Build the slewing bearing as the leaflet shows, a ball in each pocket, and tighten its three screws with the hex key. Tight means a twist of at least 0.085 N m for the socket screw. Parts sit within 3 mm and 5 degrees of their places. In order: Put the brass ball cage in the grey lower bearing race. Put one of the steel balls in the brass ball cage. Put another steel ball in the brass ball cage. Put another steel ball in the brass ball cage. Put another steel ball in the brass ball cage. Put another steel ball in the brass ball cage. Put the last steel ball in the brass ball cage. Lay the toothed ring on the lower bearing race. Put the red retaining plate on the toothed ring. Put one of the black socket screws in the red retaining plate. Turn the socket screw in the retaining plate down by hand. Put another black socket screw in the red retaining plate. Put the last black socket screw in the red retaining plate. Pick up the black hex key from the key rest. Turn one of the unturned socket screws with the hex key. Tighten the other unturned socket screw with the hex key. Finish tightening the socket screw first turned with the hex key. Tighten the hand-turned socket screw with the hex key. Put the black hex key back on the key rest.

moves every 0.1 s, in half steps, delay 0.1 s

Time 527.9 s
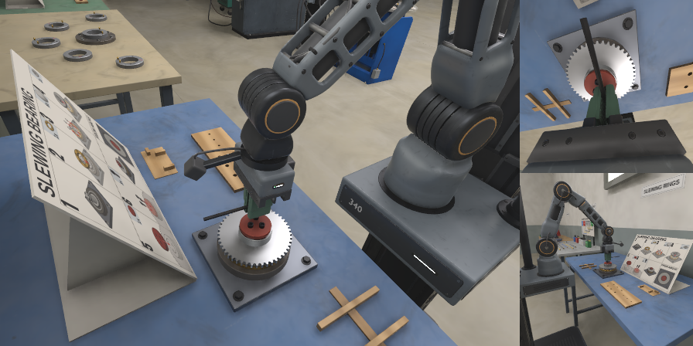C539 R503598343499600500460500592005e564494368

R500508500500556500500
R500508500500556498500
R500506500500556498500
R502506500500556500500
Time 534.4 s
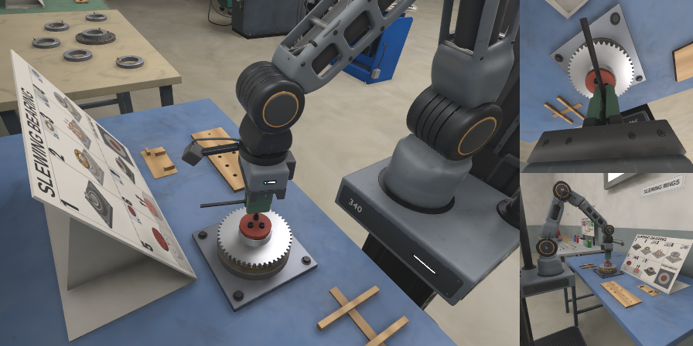C539 R503596343500600500474500597005e565494368

R500500500500464500500
R500500500500470500500
R500500500500478500500
R500500500500484500500
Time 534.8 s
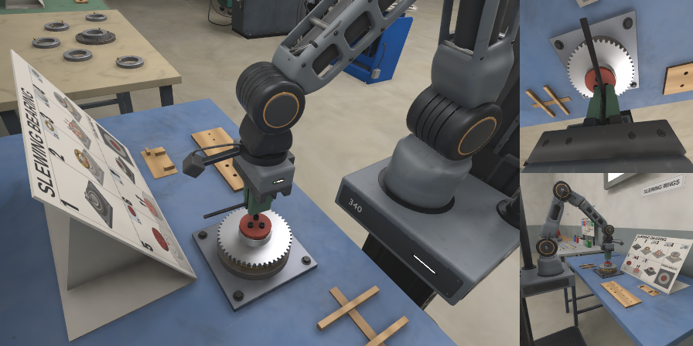C539 R503596343500600500451500587005e565494368

R500500500500490500500
R500500500500494500500
R500500500500496500500
hold
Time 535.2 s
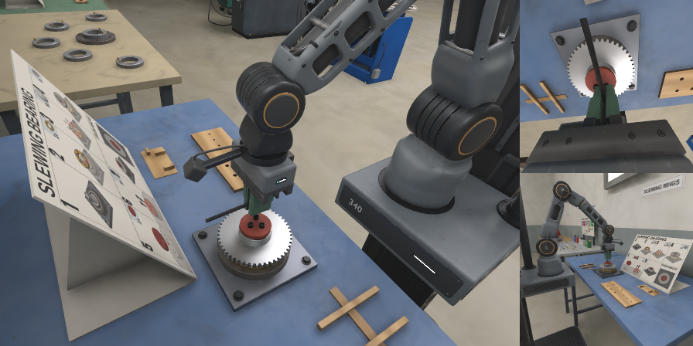C539 R503596343500600500445500584005e565494368

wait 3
R500502500
hold
R500504500
hold
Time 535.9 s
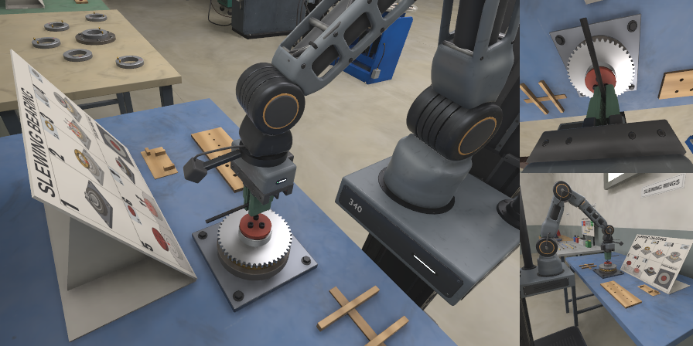C539 R503596343500600500445500584005e565494368

R500504500
hold
R500502500
R500502500
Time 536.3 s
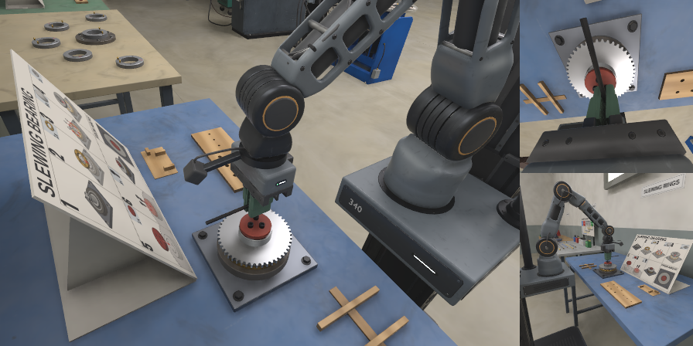C539 R503597343500600500445500584005e564494368

R500504500
R500504500
R500504500
R500500500
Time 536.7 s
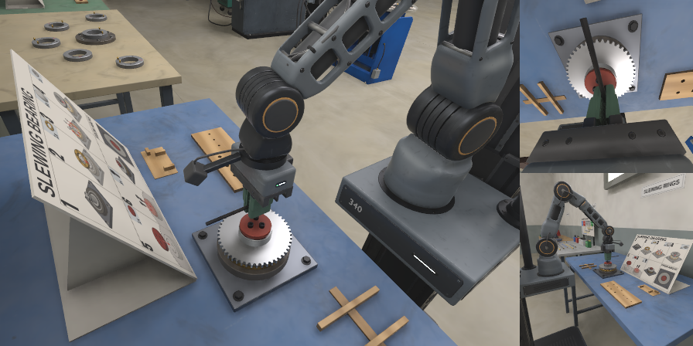C539 R503598343500600500445500584005e564494368

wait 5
R500498500
R500496500498500502500
R500494500
hold
R500498500
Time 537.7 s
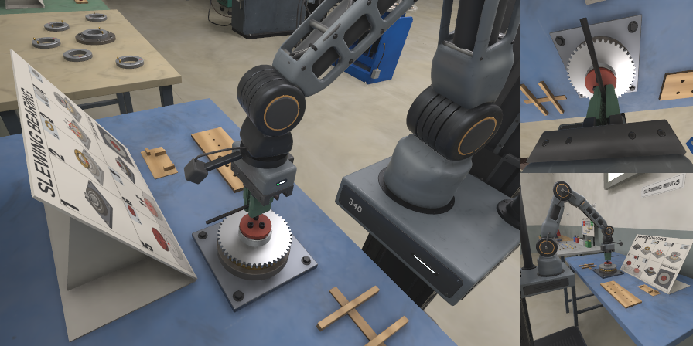C539 R503597343499600499445500584005e565494368

hold
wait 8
R500502502
R500504502
R500506500
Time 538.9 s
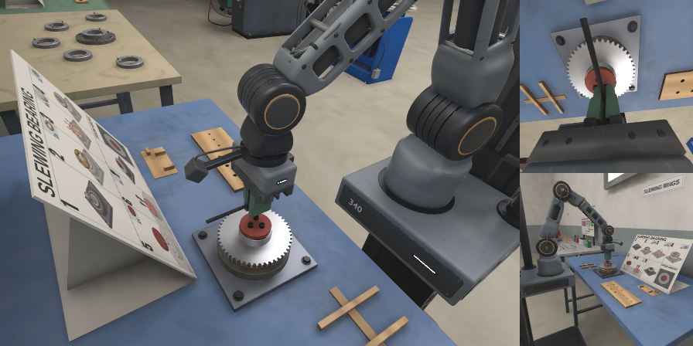C539 R503597343499600499445500584005e565494368

R500506500
R500504500
R500506500
hold
R500500500
hold
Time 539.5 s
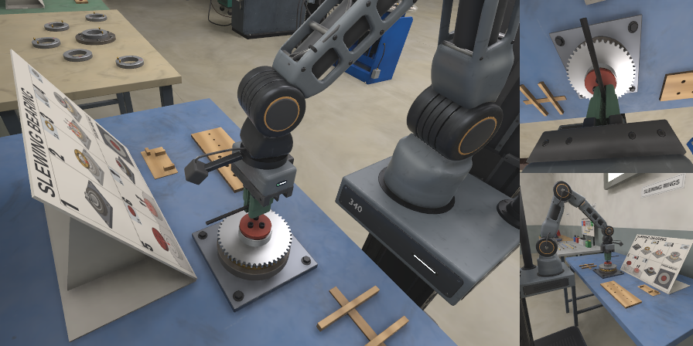C539 R503598343499600499445500584005e564494368

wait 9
R500502500
R500504500
hold
R500504500500504500500
R500504500500510500500
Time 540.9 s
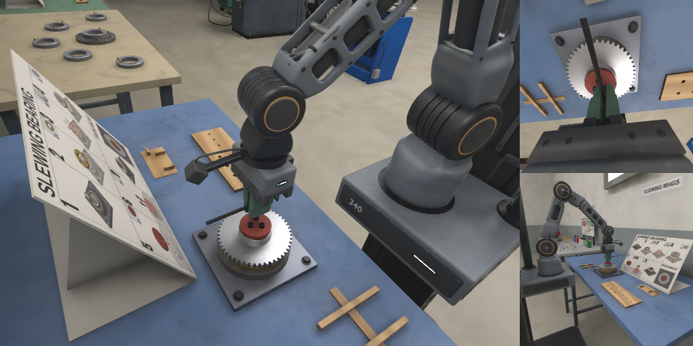C539 R503598343499600499445500584005e564494368

R500504500500514500500
R500504500500516500500
R500504500500518500500
R500504500500518500500
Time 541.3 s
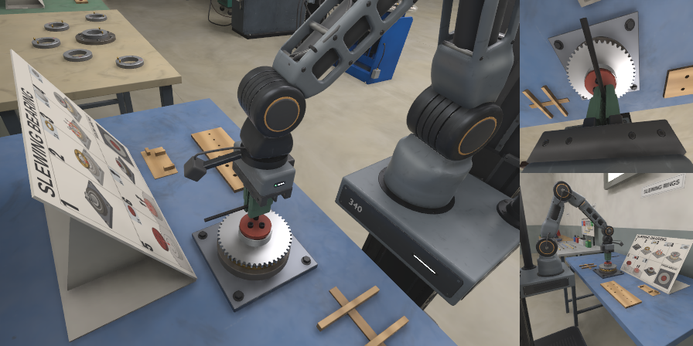C539 R503598343499600499453500588005e564494368

R500504500500518500500
R500502500500516500500
R500504500500516500500
R500504500500518500500
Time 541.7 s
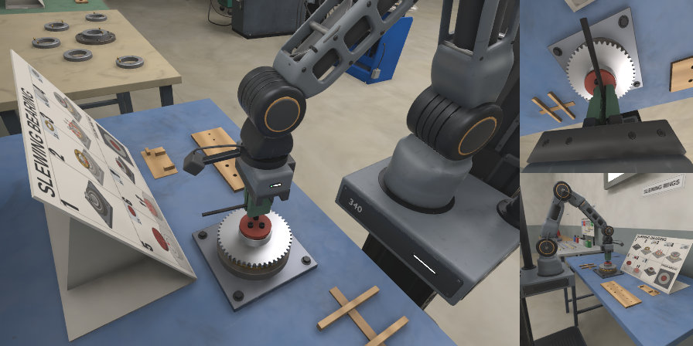C539 R503598343499600500464500593005e564494368

R500504500500518500500
R500502500500516500500
R500504500500516500500
R500504500500518500500
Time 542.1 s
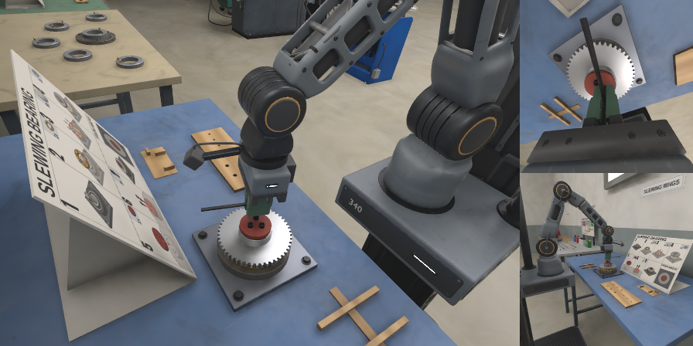C539 R503598343498600500476500597005e564494368

R500504500500518500500
R500504500500516500500
R500502500500516500500
R500504500500516500500
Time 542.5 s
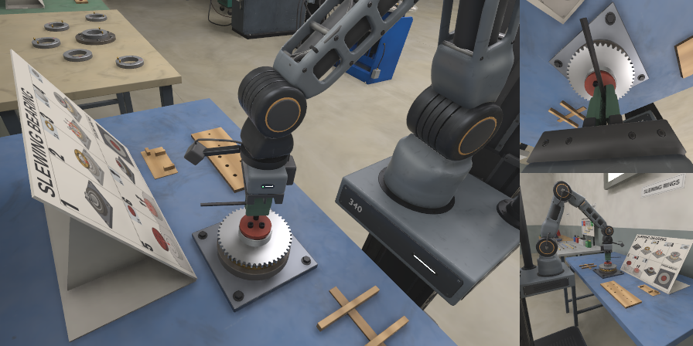C539 R503598343498600500488500599005e564494368

R500504500500518498500
R500504500500518498500
R500502500500516500500
R500504500500516500500
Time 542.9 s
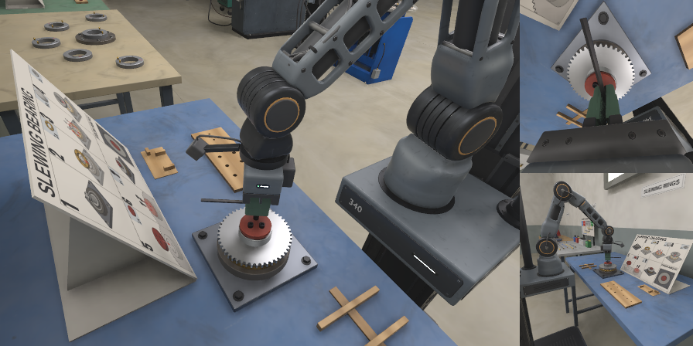C539 R503598343499600500500500600005e564494368

R500504500500518500500
R500504500500518500500
R500502500500516500500
R500502500500516500500
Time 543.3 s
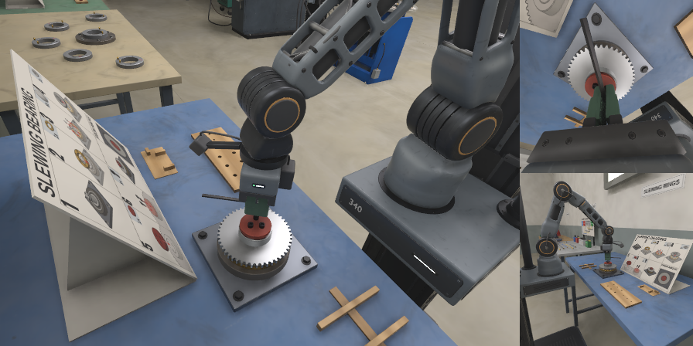C539 R503598343499600500512500599005e564494368

R500504500500516500500
R500504500500518500500
R500504500500518500500
R500504500500516500500
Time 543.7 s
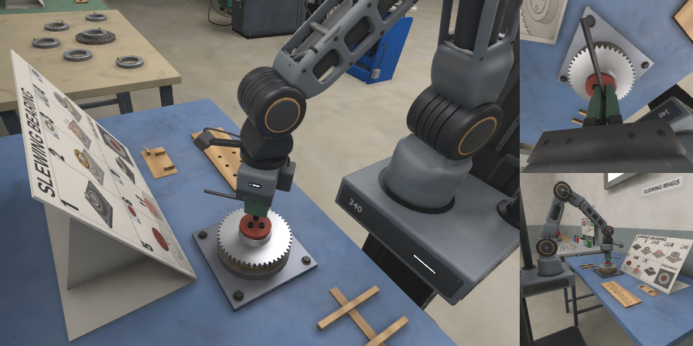C539 R503598343499600500524500597005e564494368

R500502500500516500500
R500504500500516500500
R500504500500516500500
R500504500500518500500
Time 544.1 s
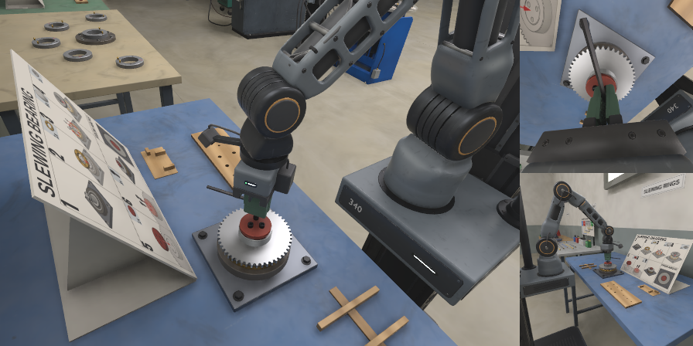C539 R503598343499600500536500593005e564494368

R500502500500518500500
R500502500500516500500
R500504500500516500500
R500504500500516500500
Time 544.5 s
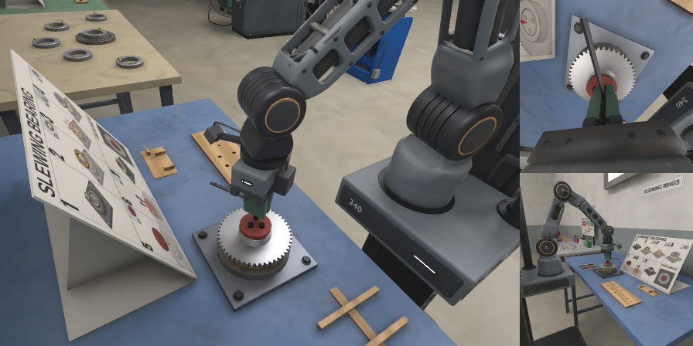C539 R503598343499600500547500588005e564494368

R500504500500516500500
R500504500500518500500
R500502500500518500500
R500504500500516500500
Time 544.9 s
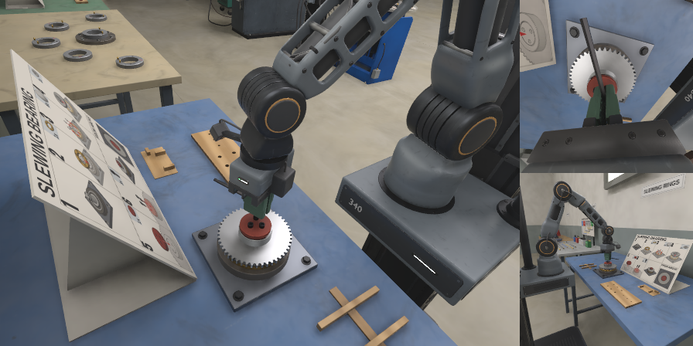C539 R503598343499600500557500582005e564494368

R500504500500516500500
R500502500500518500500
R500504500500518500500
R500504500500516500500
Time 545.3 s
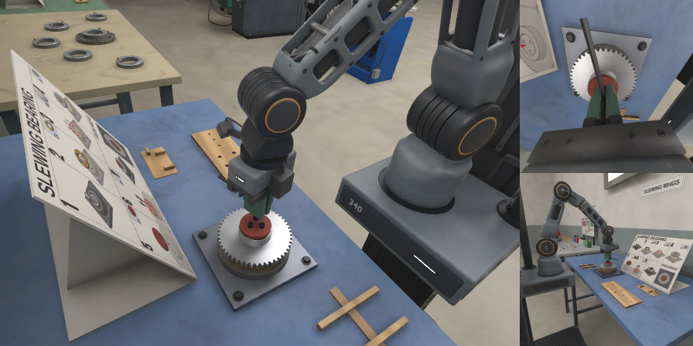C539 R503598343499600501567501574005e564494368

R500504500500516500500
R500502500500516500500
R500504500500518500500
R500504500500518500500
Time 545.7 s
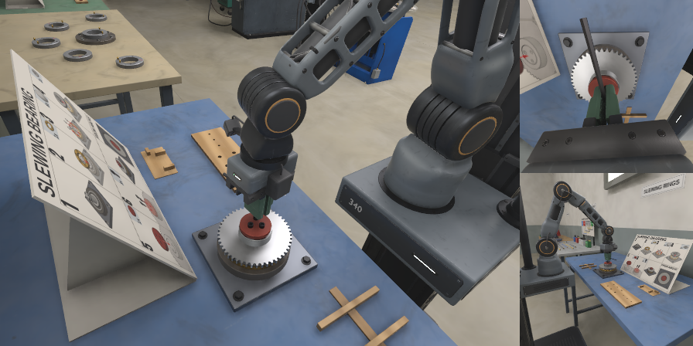C539 R503598343499600501575501566005e564494368

R500502500500516498500
R500504500500516498500
R500504500500516500500
R500504500500518500500
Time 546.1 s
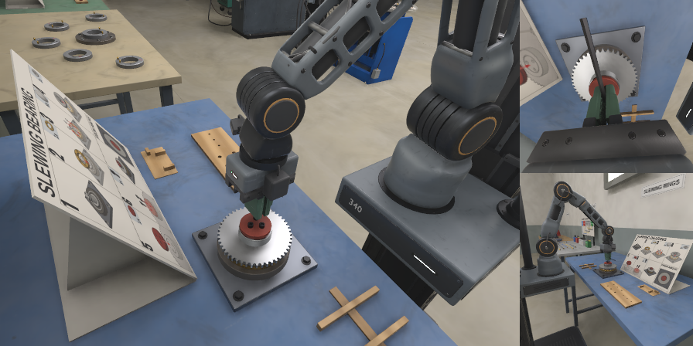C539 R503598343499600501583500556005e564494368

R500502500500518500500
R500502500500516500500
R500504500500516500500
R500504500500516500500
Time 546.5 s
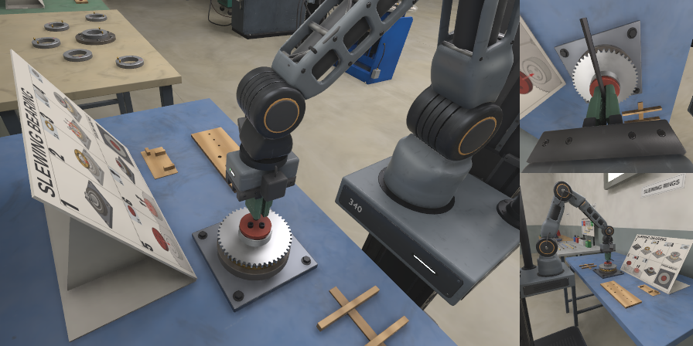C539 R503598343499600501589500545005e564494368

R500504500500518500500
R500504500500518500500
R500502500500516500500
R500502500500516500500
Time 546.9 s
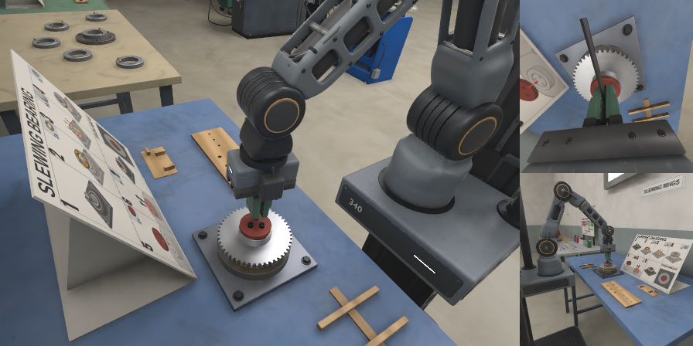C539 R503598343499600501594501534005e564494368

R500504500500516500500
R500504500500518500500
R500504500500518500500
R500504500500516500500
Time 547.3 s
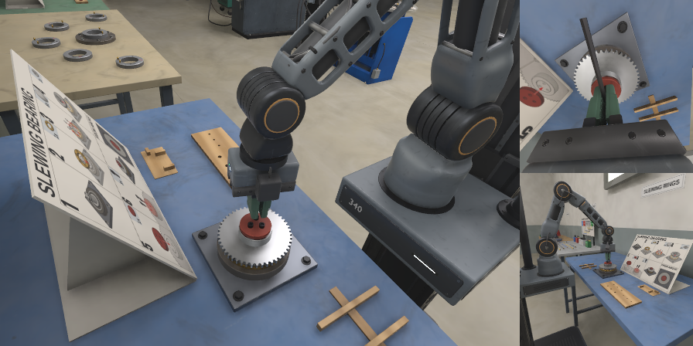C539 R503598343499600501597501522005e564494368

R500502500500516500500
R500502500500516500500
R500504500500516500500
R500504500500518500500
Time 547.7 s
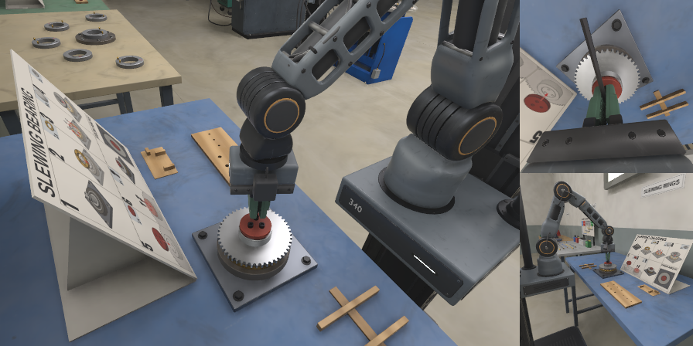C539 R503598343499600501599501511005e564494368

R500504500500518500500
R500502500500516498500
R500502500500512498500
hold
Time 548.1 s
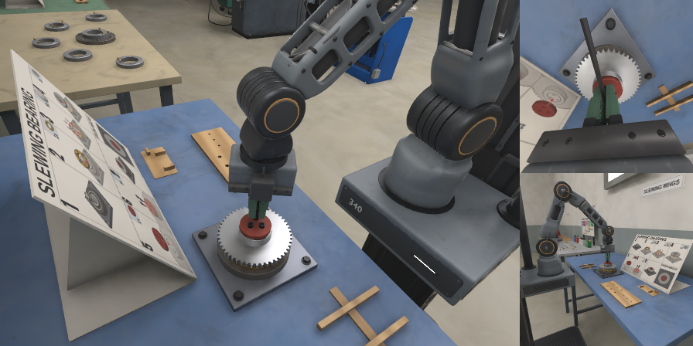C539 R503598343500600501600500498005e564494368

hold
R500500500
R500496500
R500494500
R500492500
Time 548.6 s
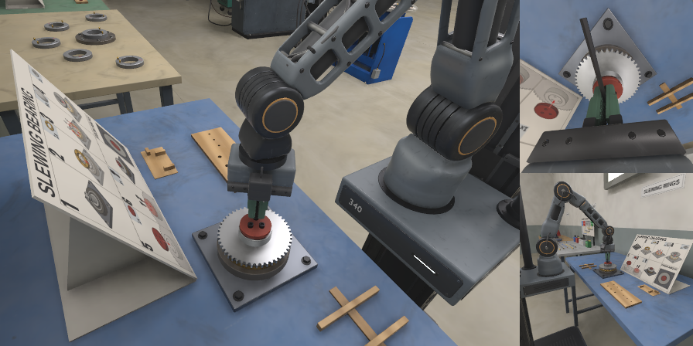C539 R503598343500600501600500496005e564494368

R500494500
R500496500
hold
hold
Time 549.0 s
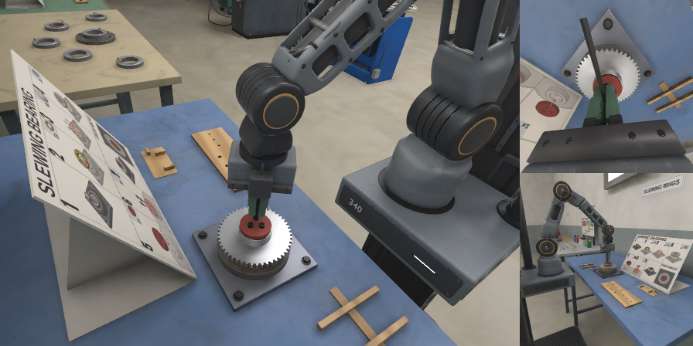C539 R503596343500600501600500496005e565494368

R500500498502494500500
R500500498502464500500
R500500500500430500500
R500500502500414500500
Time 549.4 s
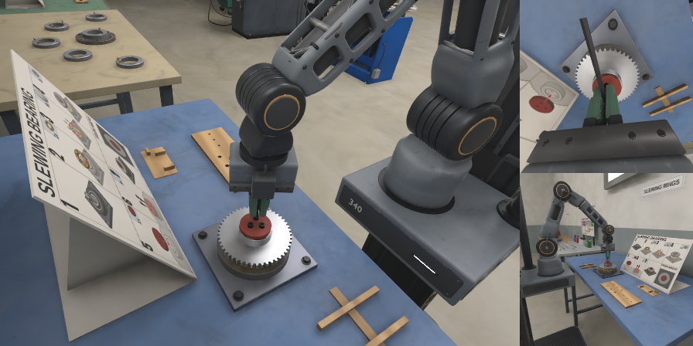C539 R503596343500600502599500513005e565494368

R500500502500410500500
R500500500500410500500
R500500500500410500500
R500500500500410500500
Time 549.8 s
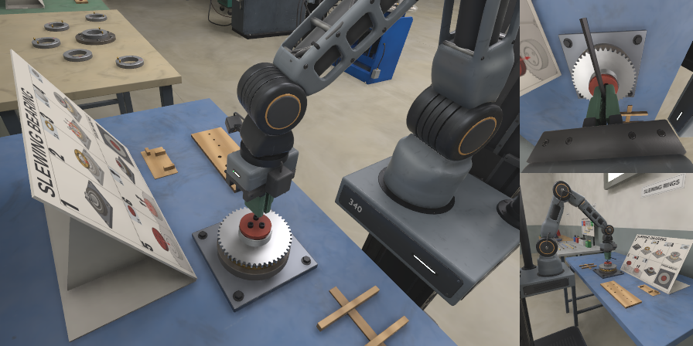C539 R503596343499600501571500570005e565494368

R500500500500410500500
R500500500500410500500
R500500500500410500500
R500500500500410500500
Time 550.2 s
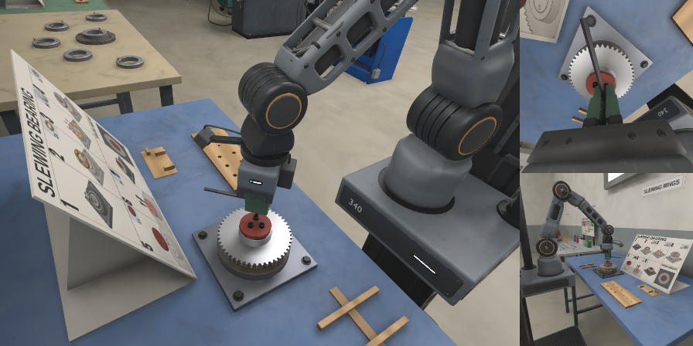C539 R503596343499600500514500599005e565494368

R500500500500410500500
R500500500500410500500
R500500500502410500500
R500500500502410500500
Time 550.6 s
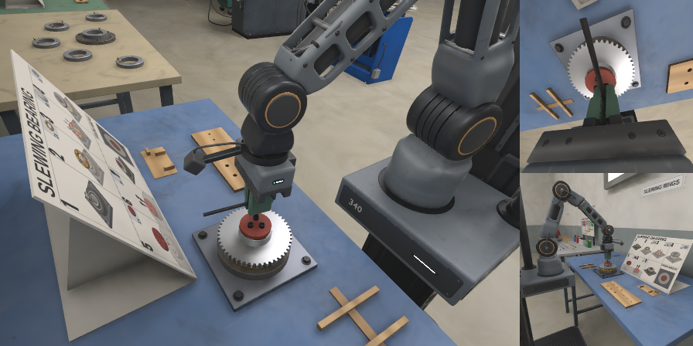C539 R503596343499600499451500587005e565494369

R500500500500416500500
R500500500500446500500
hold
R500500500500496500500
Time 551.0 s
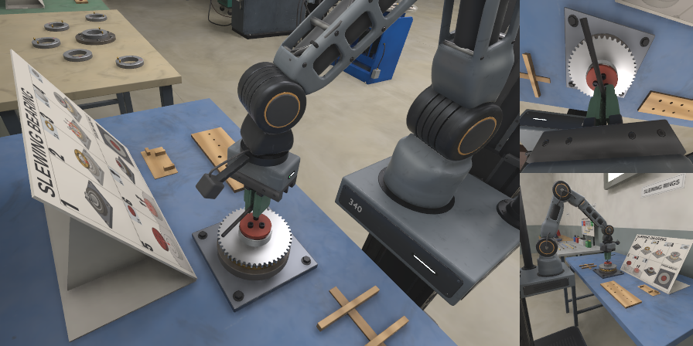C539 R503596343499600499416500554005e565494369

hold
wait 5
R498500500
hold
hold
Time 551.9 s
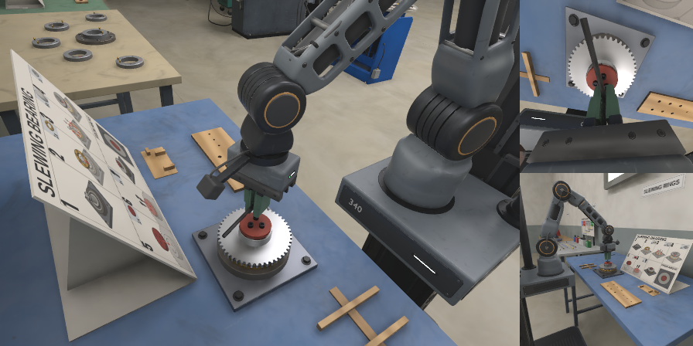C539 R503596343499600499416500554005e565494369

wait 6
R502498500
hold
hold
hold
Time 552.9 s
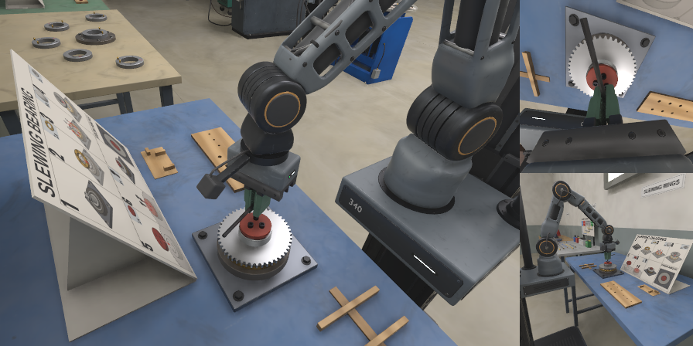C539 R503596343499600499416500554005e565494369

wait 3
R498502500
hold
R500504500
R500506500
R500506500
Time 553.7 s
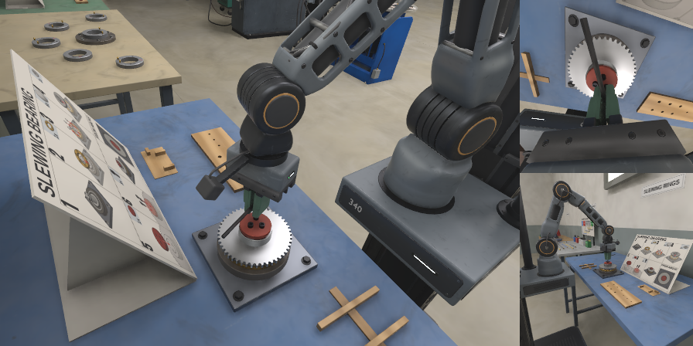C539 R503597343499600499416500554005e565494368

R500504500
R500504500
R500504500
R500506500
hold
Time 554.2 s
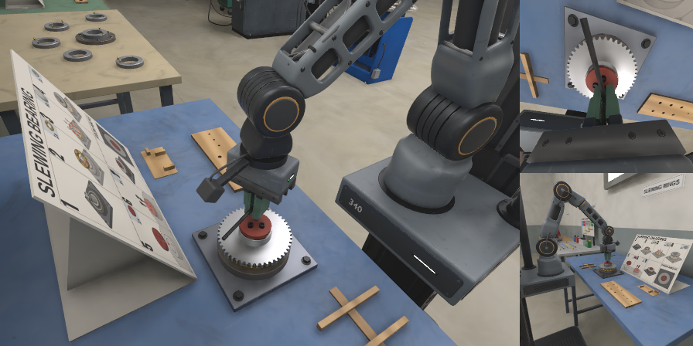C539 R503598343499600499416500554005e564494368

hold
R500504500
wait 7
R500502500
hold
R500500500
hold
R500500502
R502500502
hold
hold
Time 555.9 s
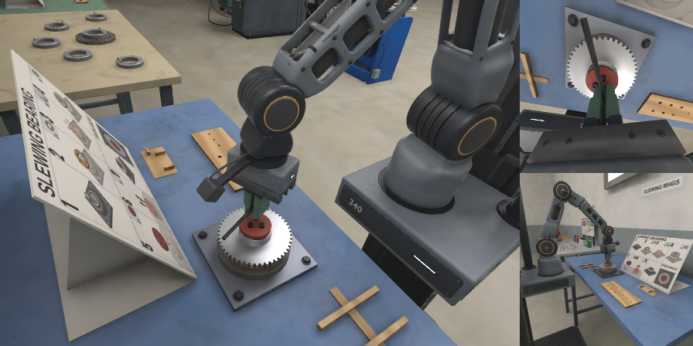C539 R503598343499600499416500554005e564494368

R500498500
hold
hold
R500502498
R500504500
